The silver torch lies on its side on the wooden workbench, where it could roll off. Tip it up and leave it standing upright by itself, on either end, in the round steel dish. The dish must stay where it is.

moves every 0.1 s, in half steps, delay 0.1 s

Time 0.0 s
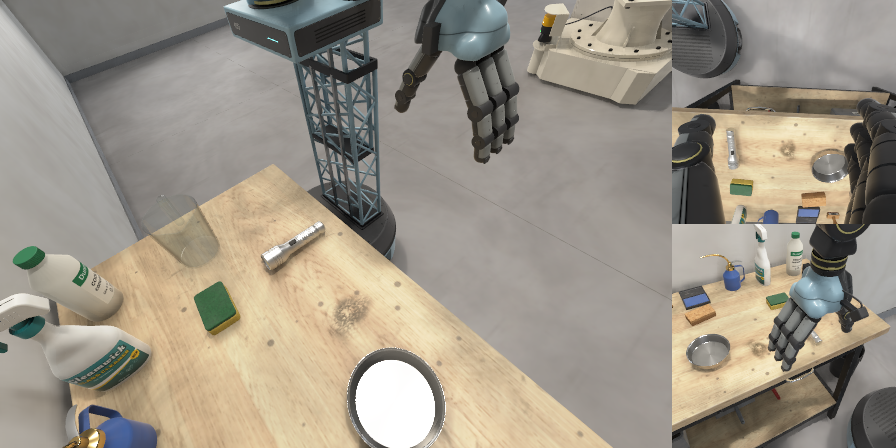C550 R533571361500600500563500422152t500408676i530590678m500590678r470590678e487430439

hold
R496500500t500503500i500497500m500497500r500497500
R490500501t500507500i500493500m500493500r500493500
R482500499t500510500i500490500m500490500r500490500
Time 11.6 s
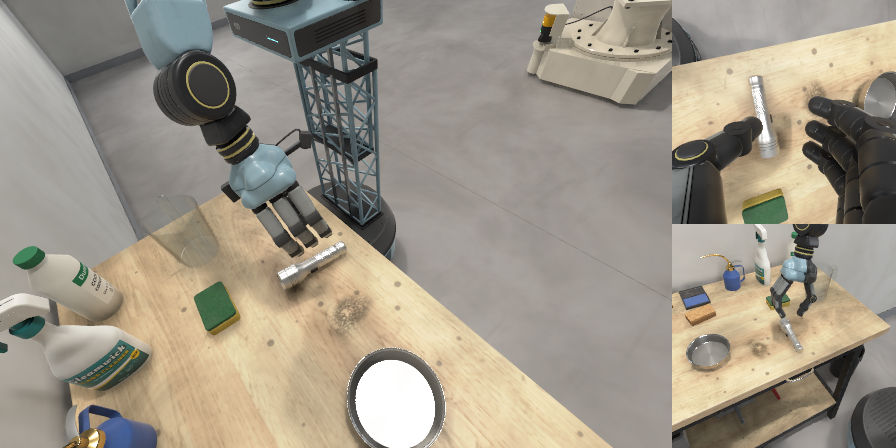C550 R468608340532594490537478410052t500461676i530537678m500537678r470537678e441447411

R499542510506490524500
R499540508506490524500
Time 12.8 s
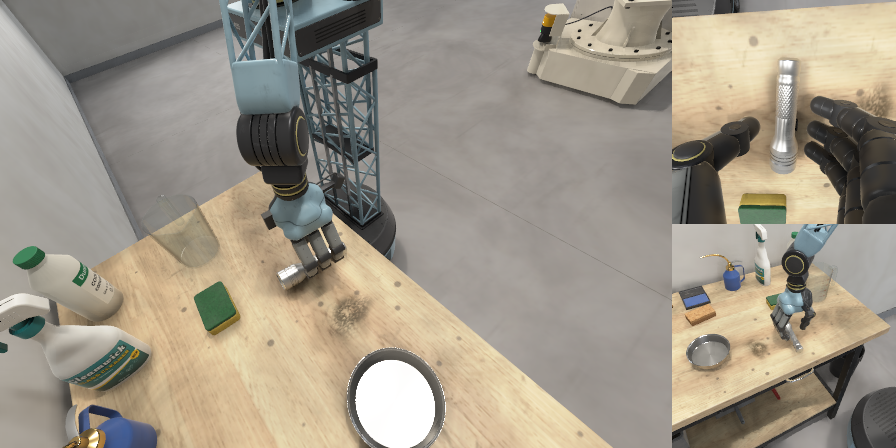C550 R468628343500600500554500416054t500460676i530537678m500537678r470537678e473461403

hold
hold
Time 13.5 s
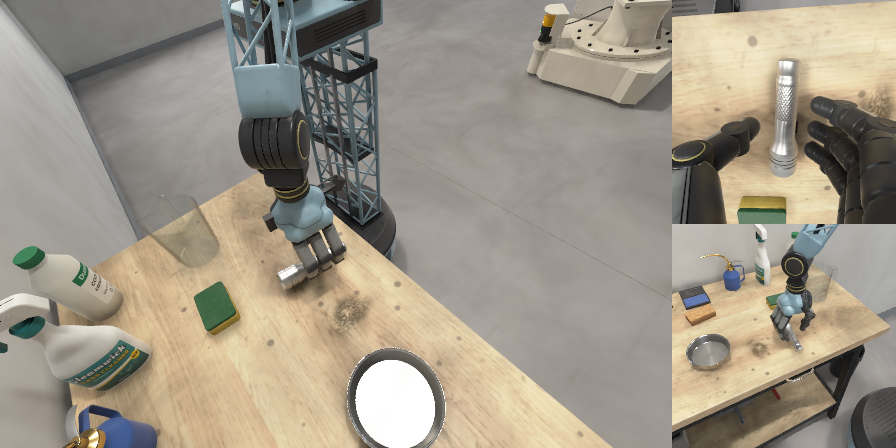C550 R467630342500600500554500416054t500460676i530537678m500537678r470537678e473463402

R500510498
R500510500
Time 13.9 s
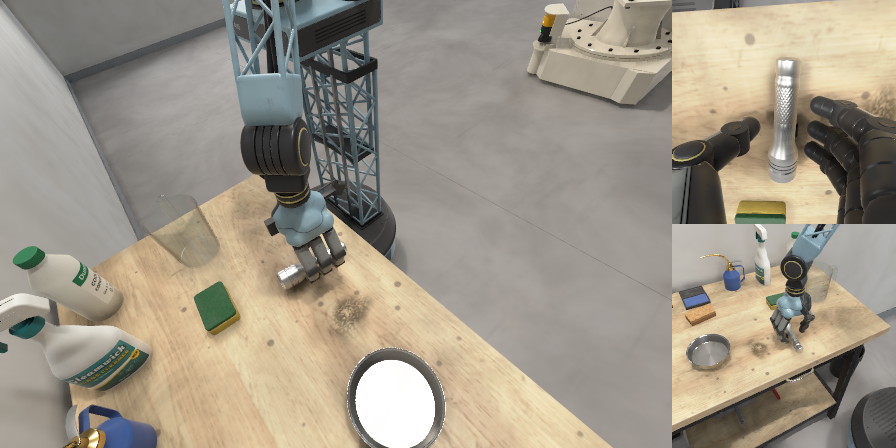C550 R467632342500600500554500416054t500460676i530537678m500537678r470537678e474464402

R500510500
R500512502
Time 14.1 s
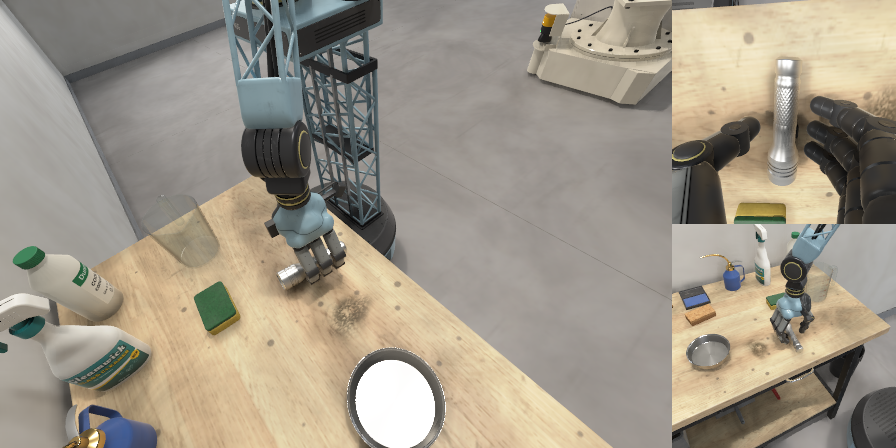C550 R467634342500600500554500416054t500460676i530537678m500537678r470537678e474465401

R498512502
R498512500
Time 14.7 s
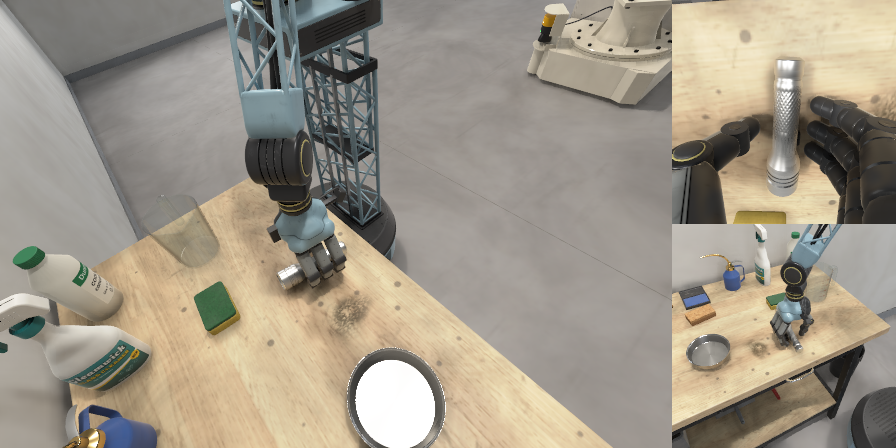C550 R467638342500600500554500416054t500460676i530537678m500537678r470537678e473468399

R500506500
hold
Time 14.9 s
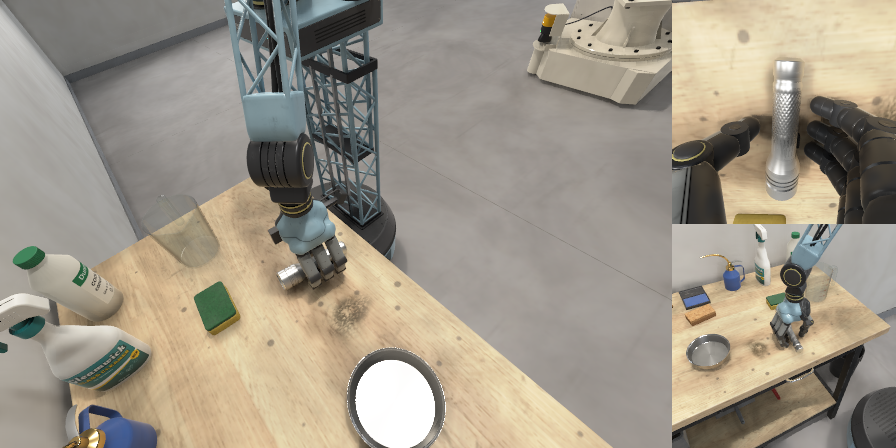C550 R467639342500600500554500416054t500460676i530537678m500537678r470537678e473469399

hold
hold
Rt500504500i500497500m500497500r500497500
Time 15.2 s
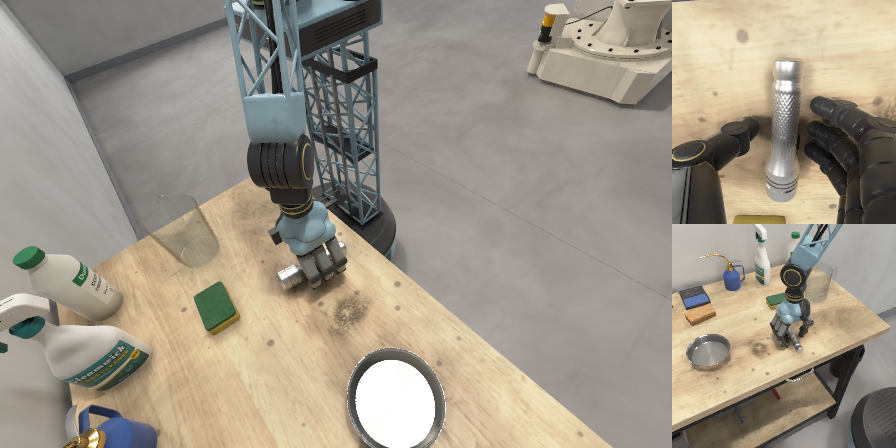C550 R468639342500600500554500416054t500460676i530537678m500537678r470537678e473469399

Rt500505500i500495500m500495500r500495500
Rt500505500
Rt500506500i500495500m500495500r500495500
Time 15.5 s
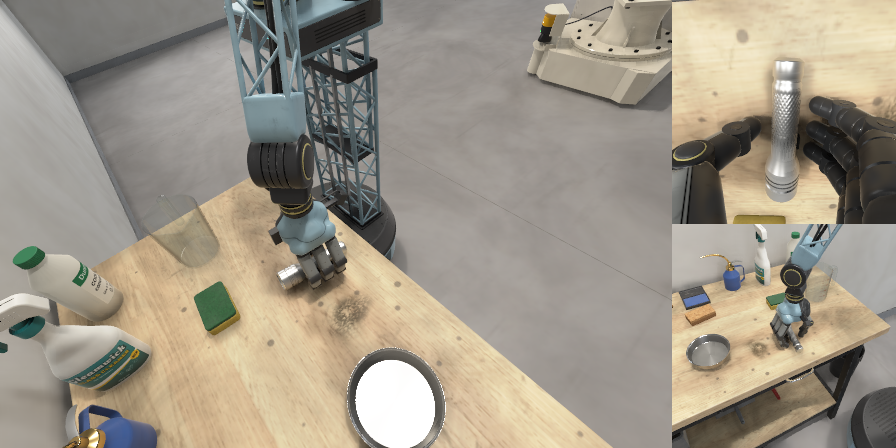C550 R468639342500600500554500416048t500463676i530534678m500534678r470534678e473469399

Rt500506500i500495500m500495500r500496500
Rt500506500i500495500m500495500r500496500
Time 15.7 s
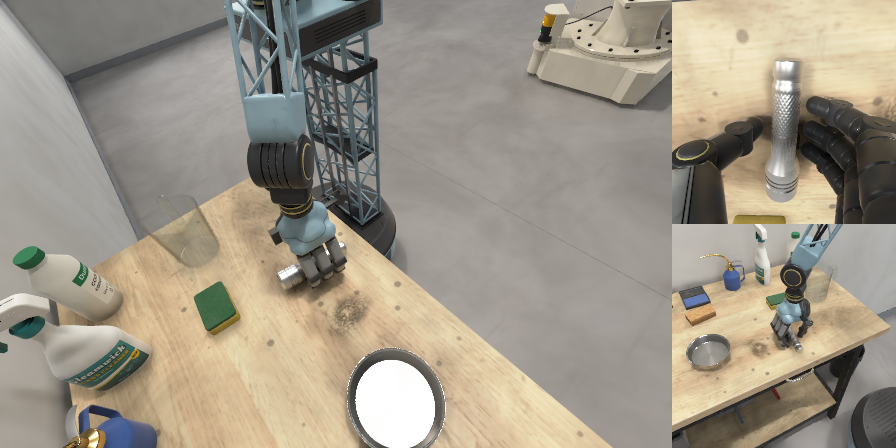C550 R468639342500600500554500416044t500465676i530532678m500532678r470532678e473469399

Rt500506500i500495500m500495500r500496500
Rt500506500i500495500m500495500r500496500
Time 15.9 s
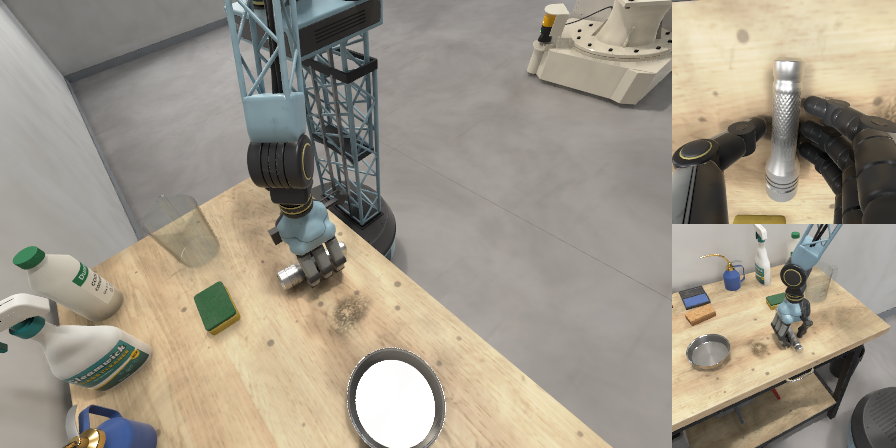C550 R468639342500600500554500416038t500468676i530529678m500529678r470530678e473469399

Rt500506500i500496500m500495500r500496500
Rt500506500i500495500m500495500r500496500
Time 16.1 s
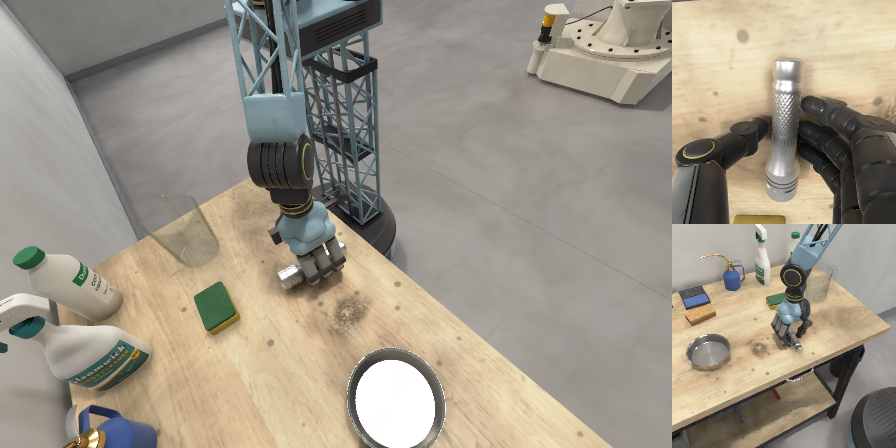C550 R468639342500600500554500416030t500472676i530526678m500526678r470527678e473469399

Rt500506500i500495500m500495500r500496500
Rt500501500i500499500m500499500r500496500
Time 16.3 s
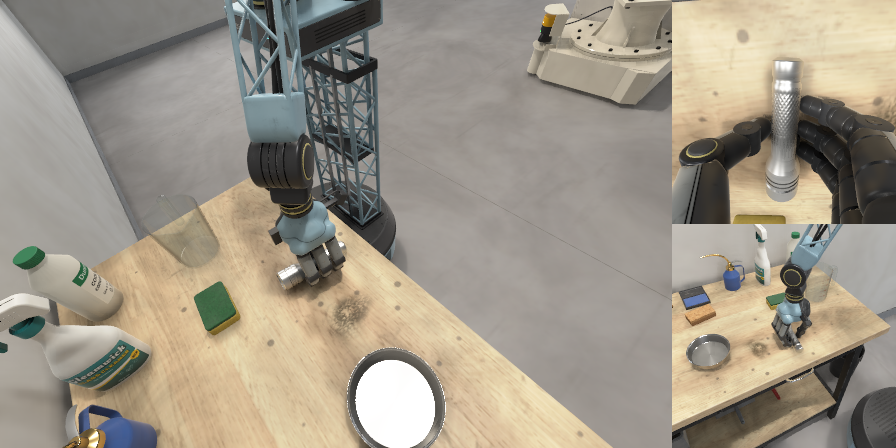C550 R468639342500600500554500416027t500474676i530524678m500524678r470525678e473469399

Ri500501500r500496500
Rt500506498i500497499m500497499r500499500
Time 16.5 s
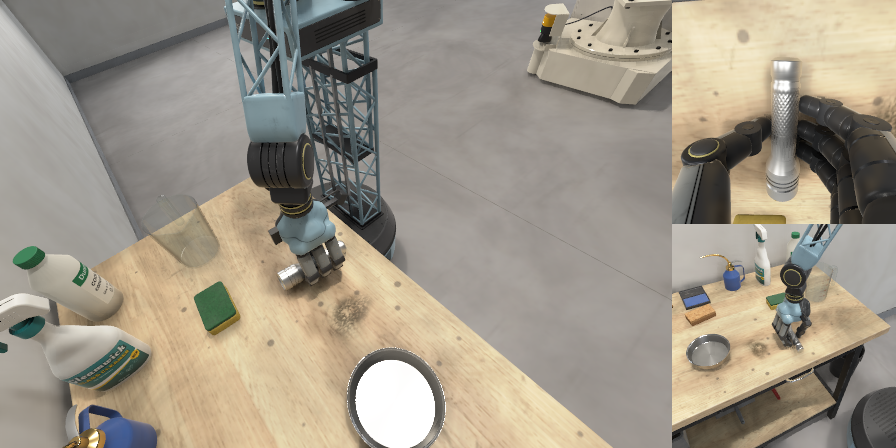C550 R468639342500600500554500416026t500474677i530523678m500523678r470523678e473469399

Rt500515495i500492498m500492498r500495499
Rt500523491i500488496m500488496r500491497
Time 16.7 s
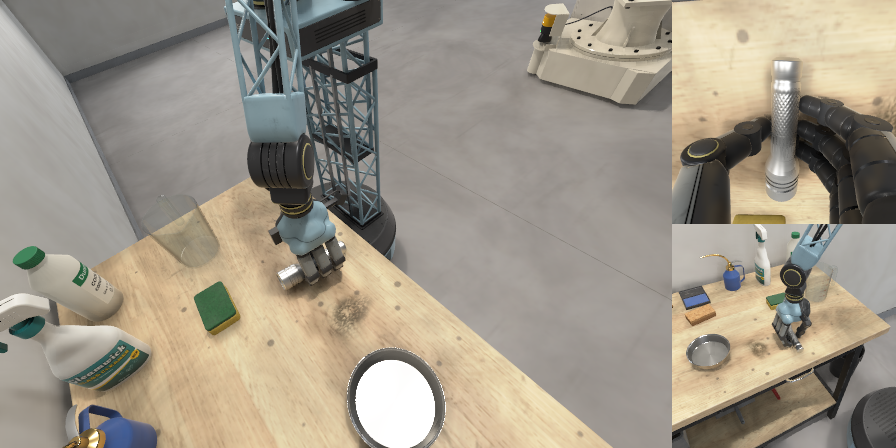C550 R468639342500600500554500416025t500475676i530523678m500523678r470523678e473469399

Rt500524490i500487496m500487496r500489496
Rm500486496
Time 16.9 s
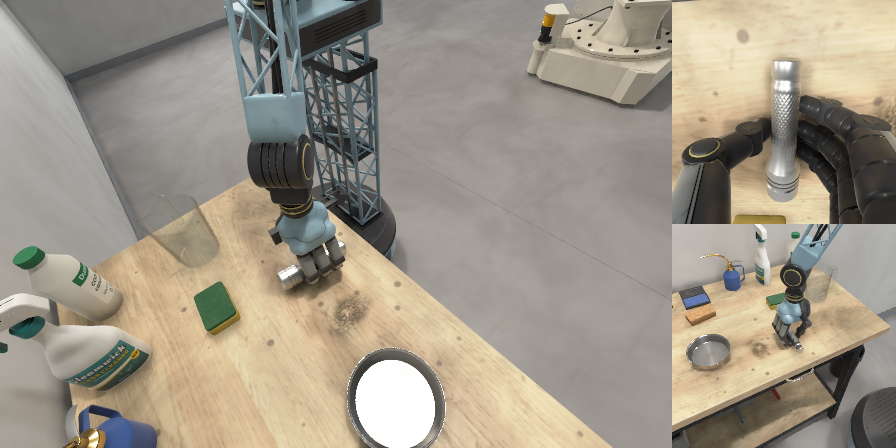C550 R468639342500600500554500416022t500477676i530523678m500522678r470523678e473469399

Rr500489496
hold
hold
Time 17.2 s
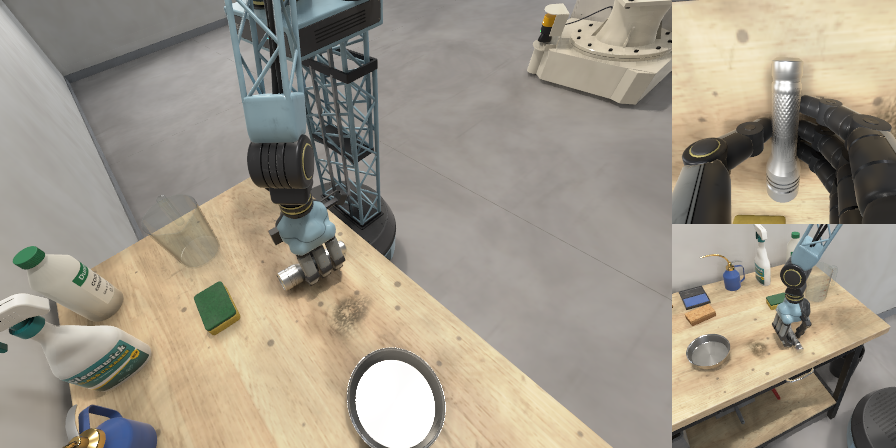C550 R468639342500600500554500416021t500477676i530522678m500522678r470522678e473469399

R500496502
R498490502
R500484500
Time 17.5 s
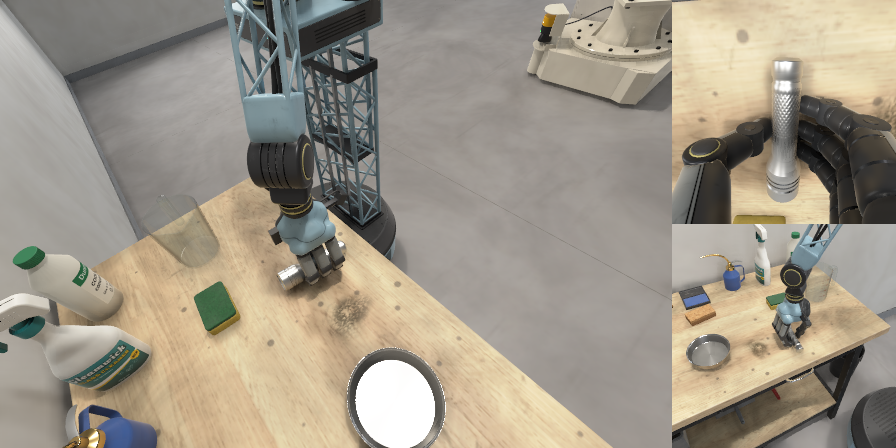C550 R468639342500600500554500416021t500477676i530522678m500522678r470522678e473469399

R500480500
R500480500
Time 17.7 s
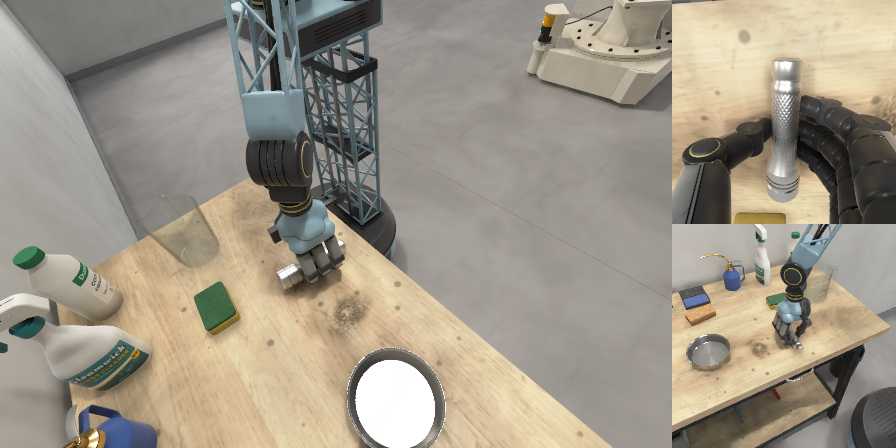C550 R467637342500600500554500416021t500477676i530522678m500522678r470522678e473468399

R500478500
R500478500
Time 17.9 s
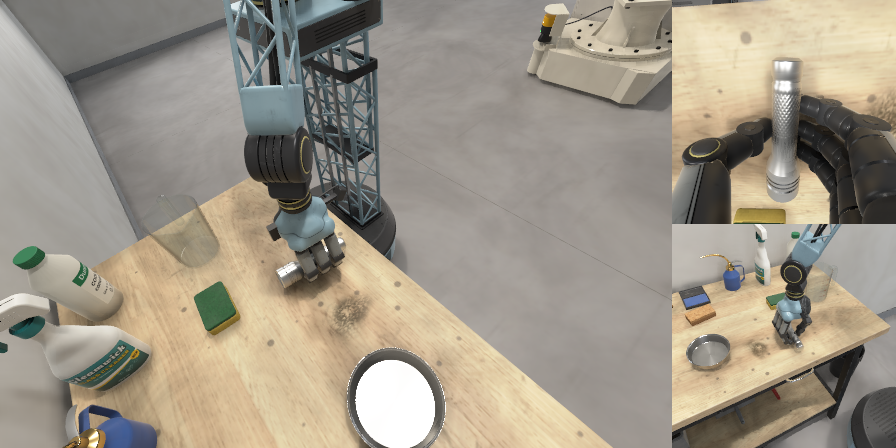C550 R468635342500600500554500416021t500477676i530522678m500522678r470522678e473466400

R500480500
R500486500
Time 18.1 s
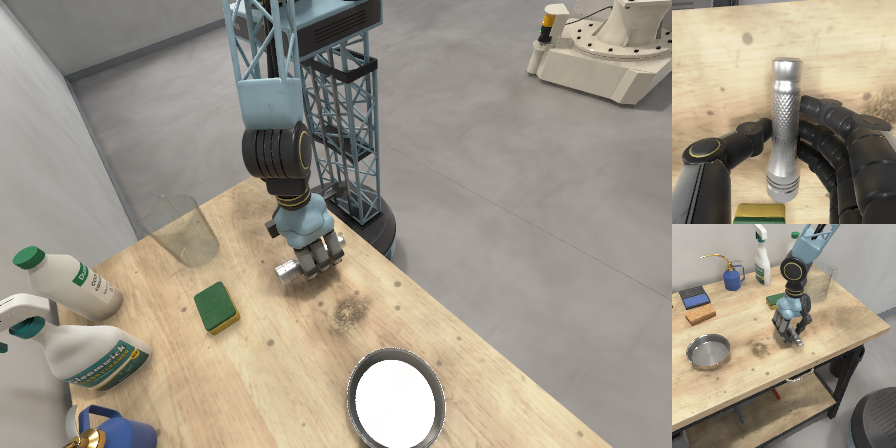C550 R468633342500600500554500416021t500477676i530522678m500522678r470522678e473464402

R500490500
hold
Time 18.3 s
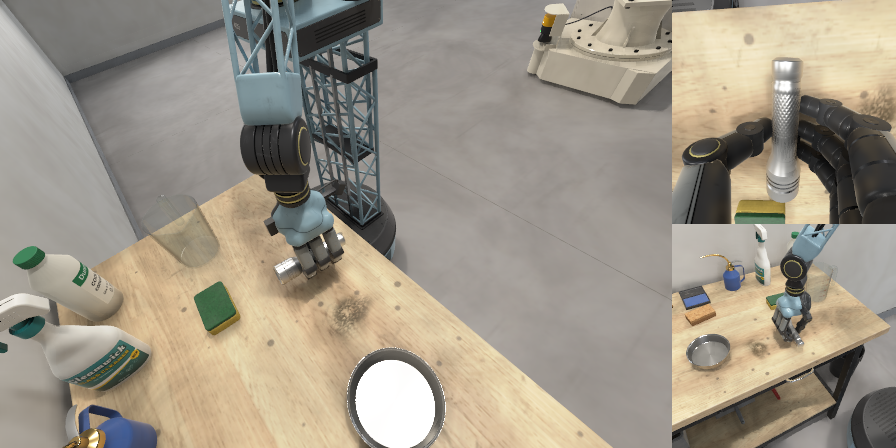C550 R468632342500600500554500416021t500477676i530522678m500522678r470522678e473464402

hold
hold
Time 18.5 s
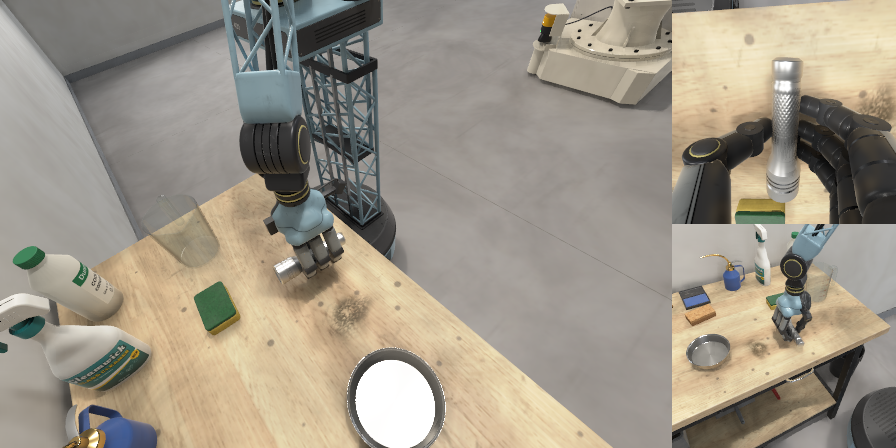C550 R468631342500600500554500416021t500477676i530522678m500522678r470522678e473463402

Re508500501
Re518502503
Re524504502
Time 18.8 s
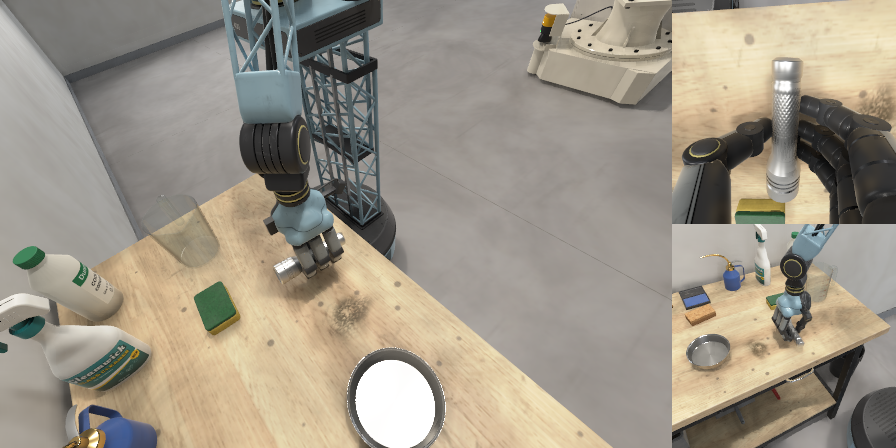C550 R468631342500600500554500416021t500477676i530522678m500522678r470522678e475463402

Re526504504
hold
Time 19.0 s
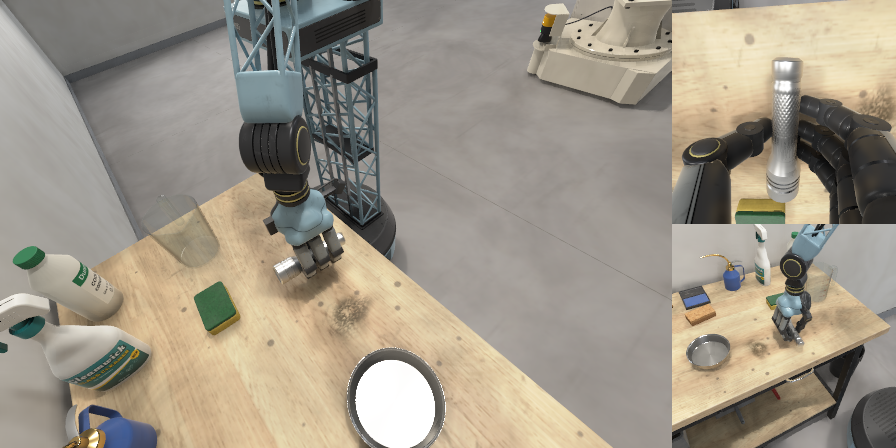C550 R468631342500600500554500416021t500477676i530522678m500522678r470522678e477464403

R498498500498502498500
R500496498498502496500
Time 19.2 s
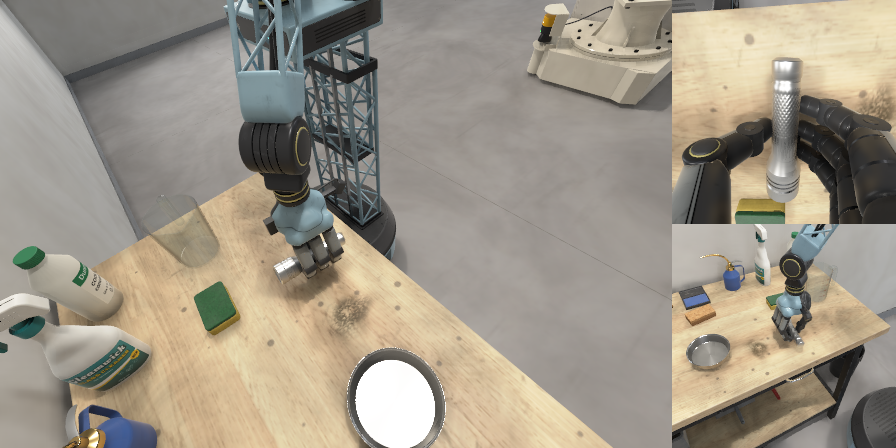C550 R468631342500600500554500416021t500477676i530522678m500522678r470522678e477464403

R500494498500502496500
R504492496500504494500
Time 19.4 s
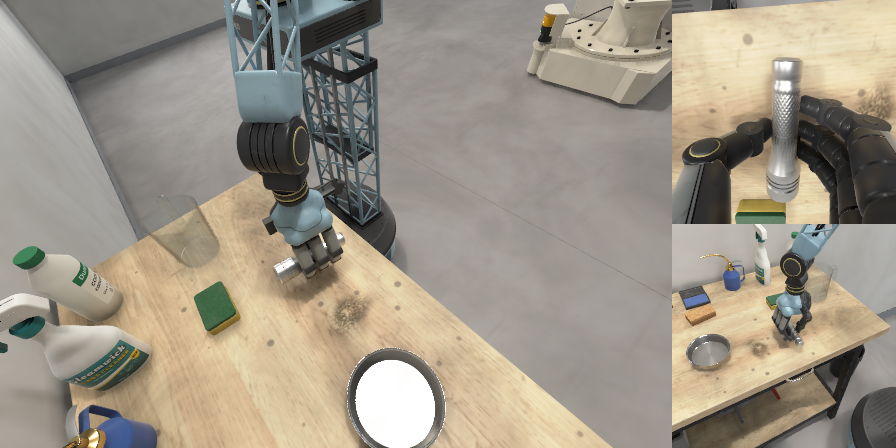C550 R468631342502600499553499415021t500477676i530522678m500522678r470522678e476464403

R506490494497506492500
R503488492497508490500
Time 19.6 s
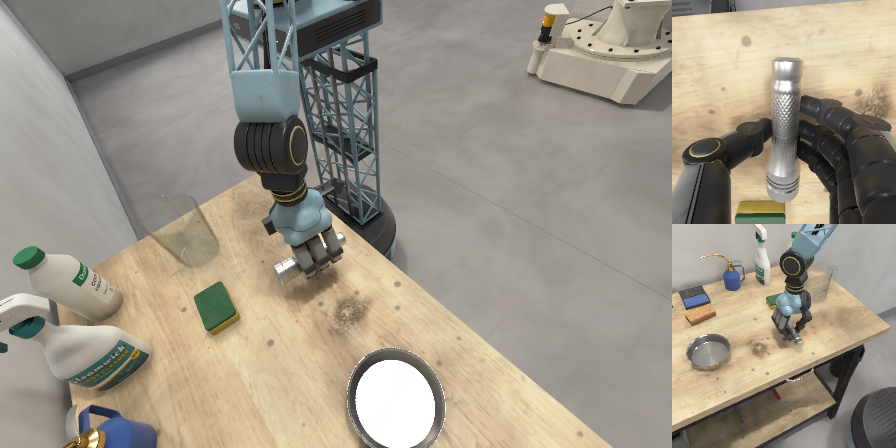C550 R468630341504600499552497414021t500477676i530522678m500522678r470522678e473463402

R505488492497508488500
R507486489497508486500
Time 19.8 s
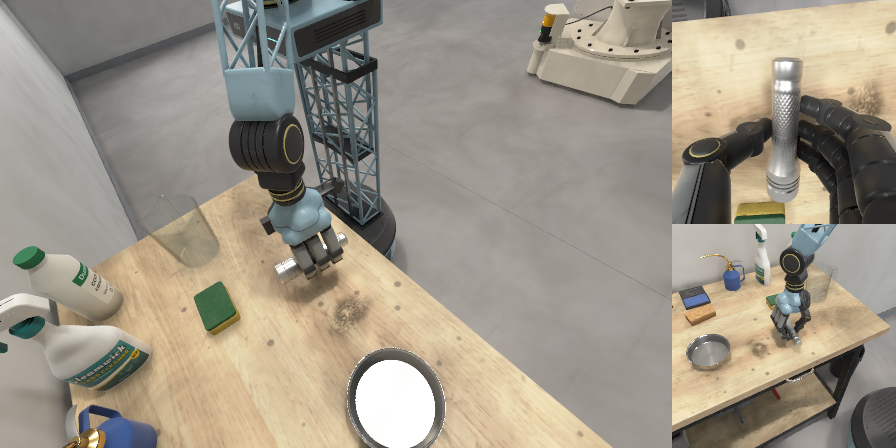C550 R469629340508600498549495413021t500477676i530522678m500522678r470522678e469462402

R509486487497510484500
R509484483497512482500t500521492i500487496m500486495r500488496
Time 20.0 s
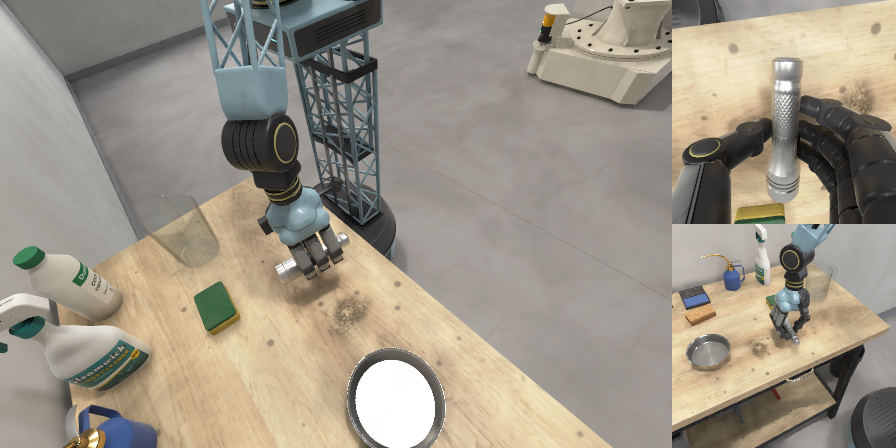C550 R470628339513599497546491412021t500477676i530522678m500522678r470522678e464461402

R511482479497512480500
R512480477495514478500
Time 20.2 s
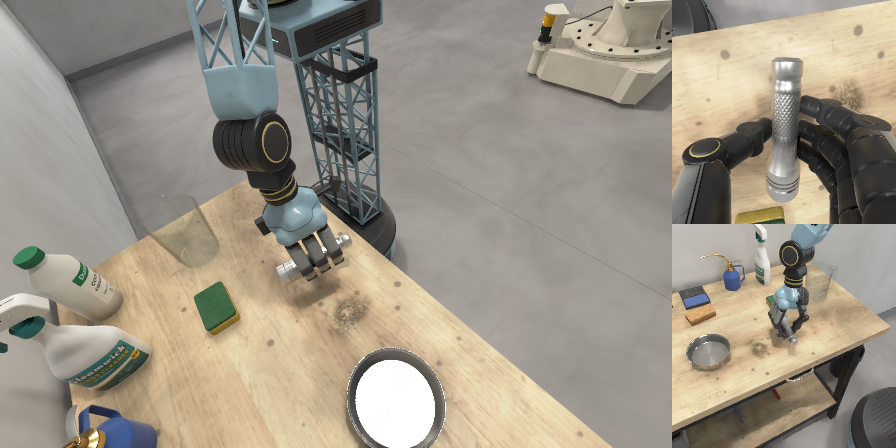C550 R471627337517598496542488410021t500477676i530522678m500522678r470522678e461460402

R514480475494516476500
R514478473494514476500
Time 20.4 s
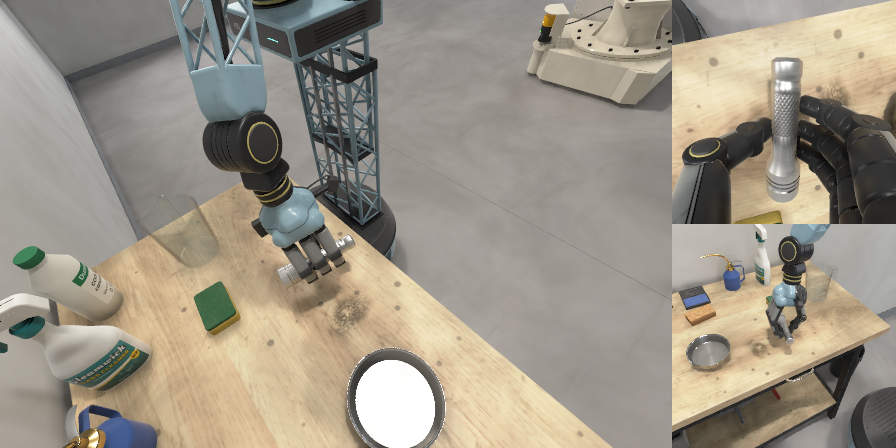C550 R473625335524597493537484408021t500477676i530522678m500522678r470522678e455460401

R514480471495514478500
R516480471495514478500
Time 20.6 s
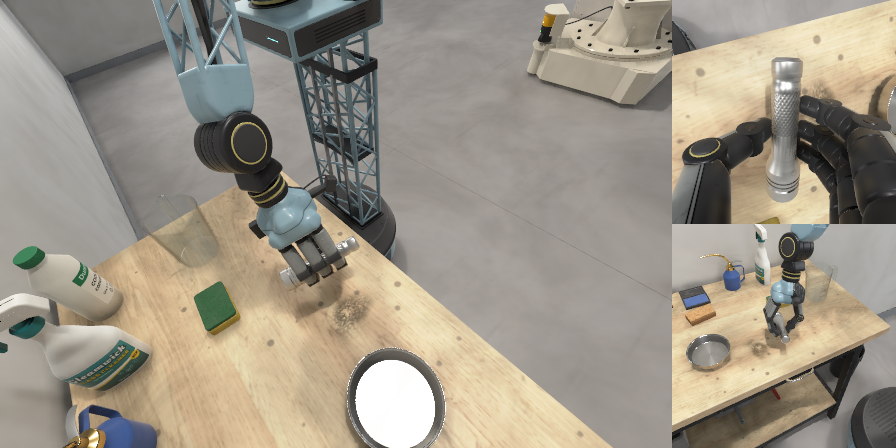C550 R475622331533594489529479407021t500477676i530522678m500522678r470522678e444460401

R518480471494516476500
R516480471494516476500
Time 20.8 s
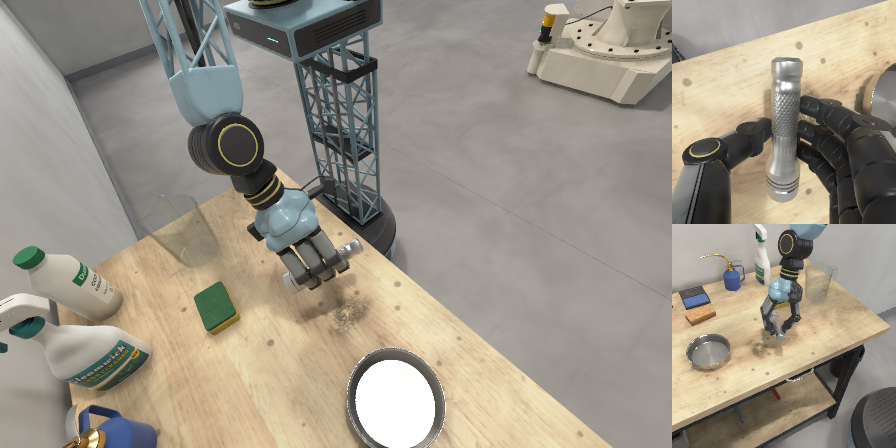C550 R477621328538591487524476406021t500477676i530522678m500522678r470522678e441461401

R514482471494514476500
R518482469494514476500
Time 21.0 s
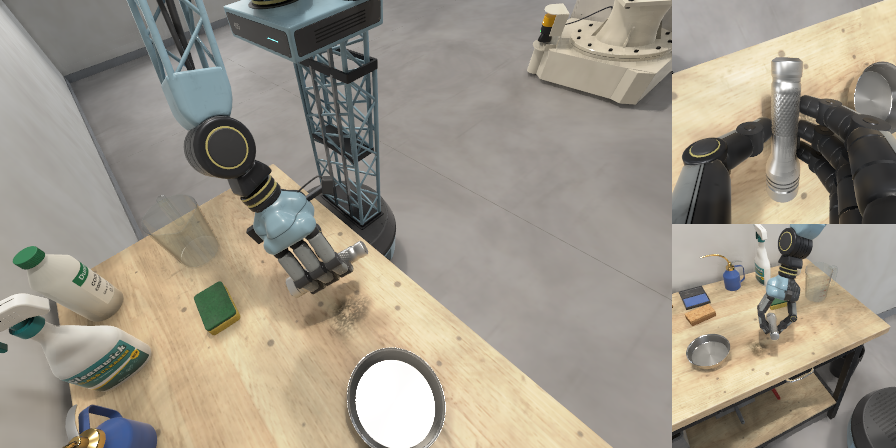C550 R479619325545588482516473405021t500477676i530522678m500522678r470522678e434462401

R520482467494516476500
R518482465494516476500
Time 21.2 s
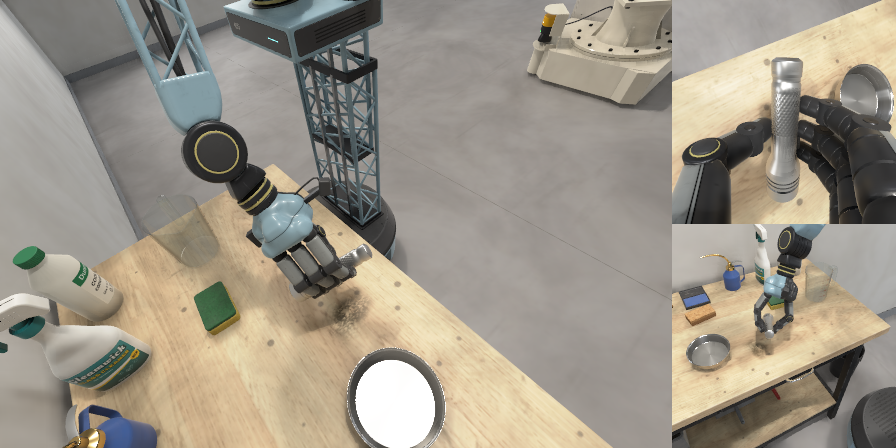C550 R481617322551584479509470405021t500477676i530522678m500522678r470522678e427464401

R518482465494514476500
R516482465494514476500
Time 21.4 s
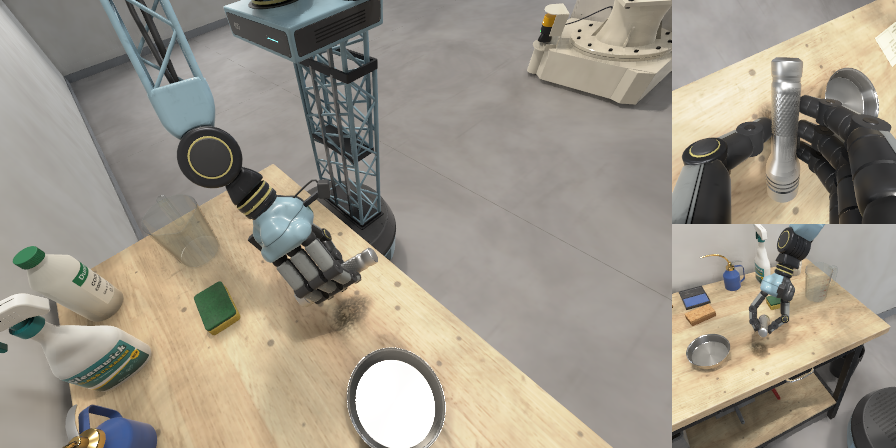C550 R483615318556579474501469405021t500477676i530522678m500522678r470522678e420467400

R516484467494514476500e438540500
R516486467495516478500e438546500
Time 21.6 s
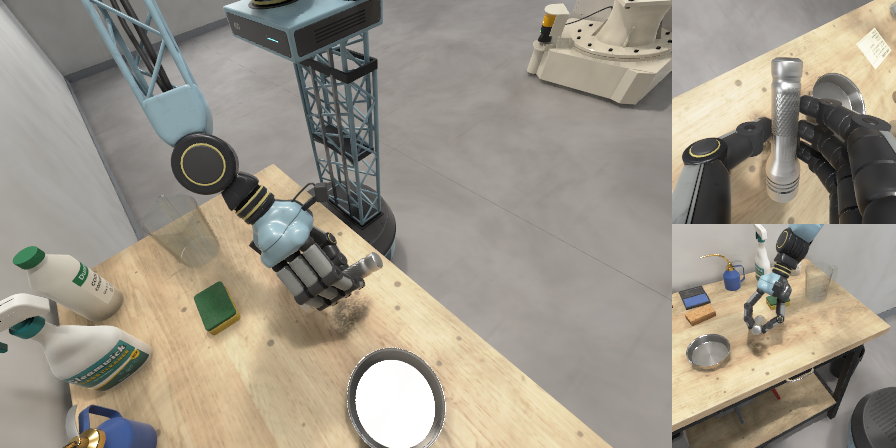C550 R485613314561574470493467406021t500477676i530522678m500522678r470522678e413471400

R518488467495516478500
R516490467494516476500
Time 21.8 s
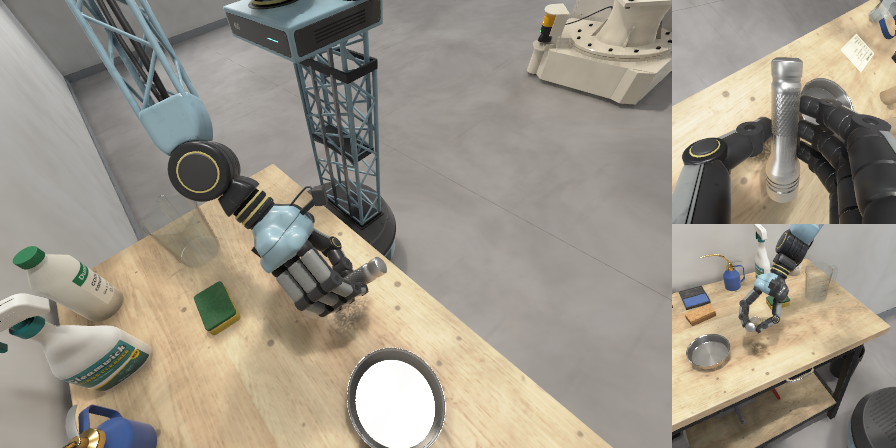C550 R487612310564568465486466407021t500477676i530522678m500522678r470522678e408475400

R512490465494514476500
R514490467494514476500
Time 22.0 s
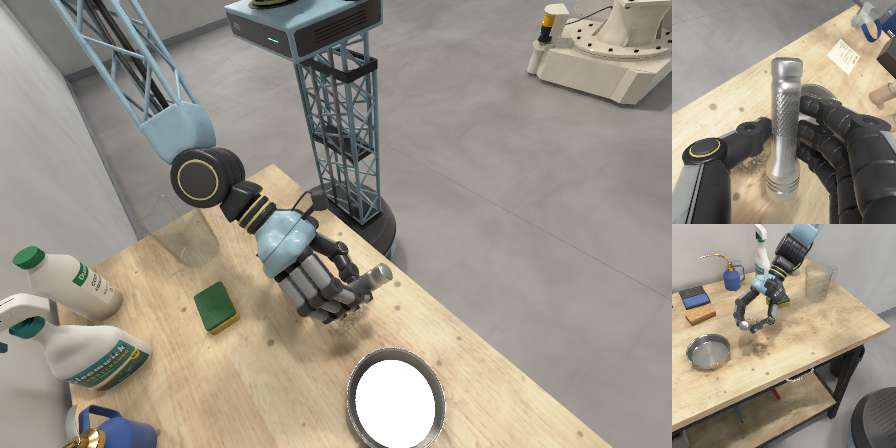C550 R489610306567562461478467408021t500477676i530522678m500522678r470522678e401482400

R516490469494516476500
R516490469494516476500
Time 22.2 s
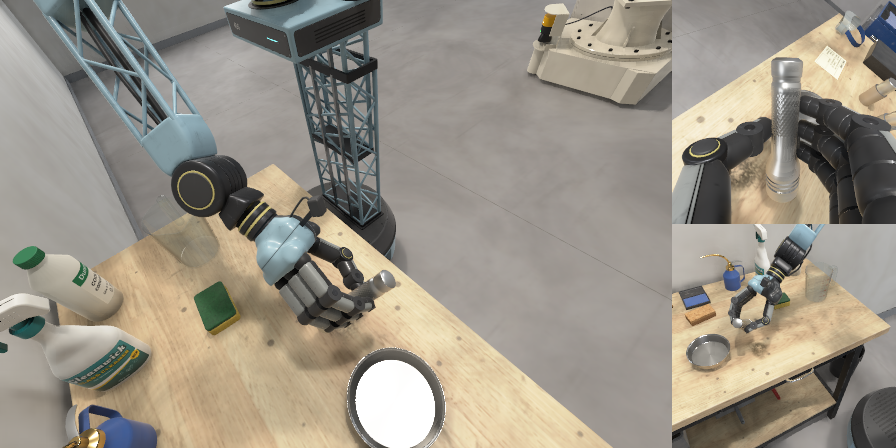C550 R490609303570556456470467410021t500477676i530522678m500522678r470522678e394489400

R512490469494516476500e435602513
R514492469494514476500e447602512
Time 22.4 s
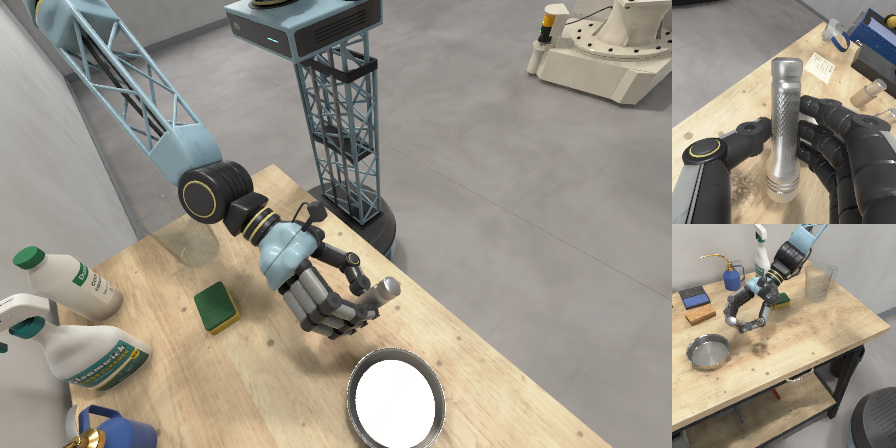C550 R492608299572550451462469413021t500477676i530522678m500522678r470522678e387499401

R514492471495514478500e447616516
R512494471495516478500e459608515
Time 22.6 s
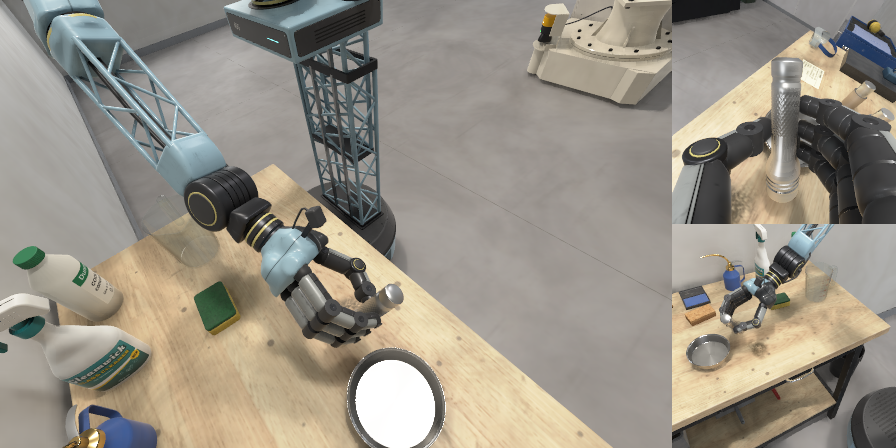C550 R494607295573543447455471415021t500477676i530522678m500522678r470522678e382509402

R510494471494516476500e482584505
R514496473494516476500e498564498
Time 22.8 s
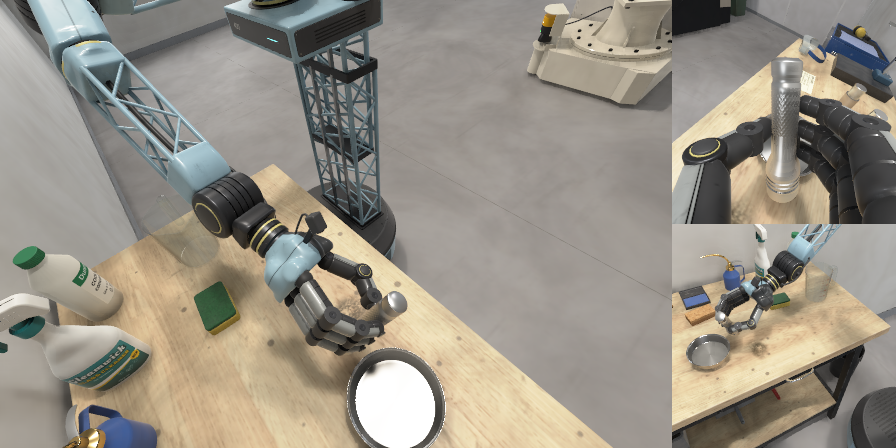C550 R495606292573536442449473418021t500477676i530522678m500522678r470522678e377519404

R512496473494516476500e504558496
R508500475495516478500
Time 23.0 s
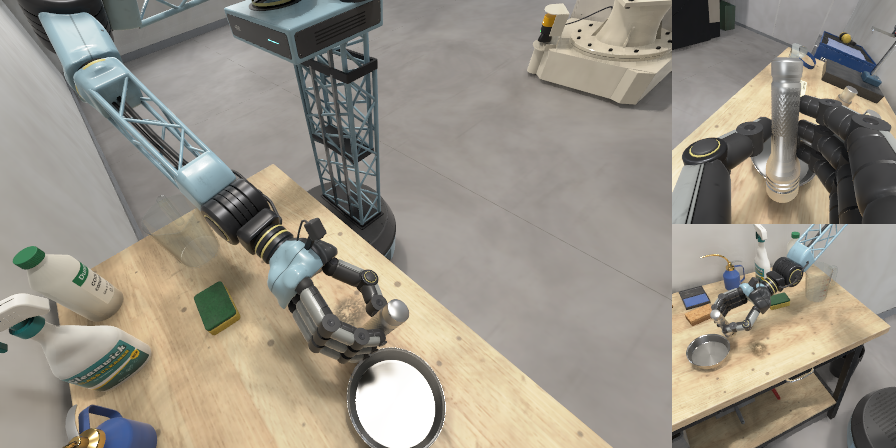C550 R496606289572529438442477422021t500477676i530522678m500522678r470522678e377526404

R508502477495516478500
R510500477495514478500
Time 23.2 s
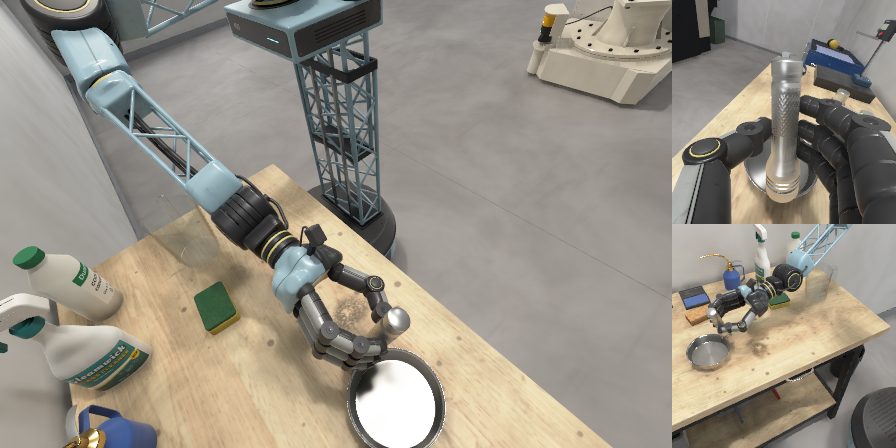C550 R497605286571523433436480426021t500477676i530522678m500522678r470522678e377531403

R509500479495514478500
R505502482495516478500
